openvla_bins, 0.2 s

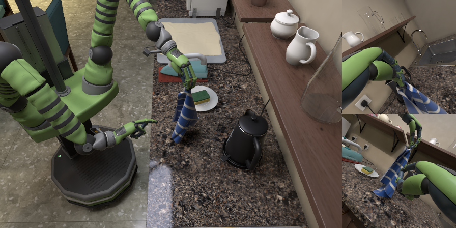R -114 94 1055, 57 29 77, 70 -67 -26, 0, tips 35 92 108, 30 119 143, 5 30 68. L 63 -106 975, 31 84 44, -60 -18 78, 0, tips 13 -36 146, 22 -45 142, 6 -48 142. Camera 991, 1 -65 -76

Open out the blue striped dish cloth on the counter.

128 128 128 128 128 128 0 128 128 128 128 128 128 128 128 128 129 115 116 125 132 126 0 128 128 128 128 128 128 128 128 128
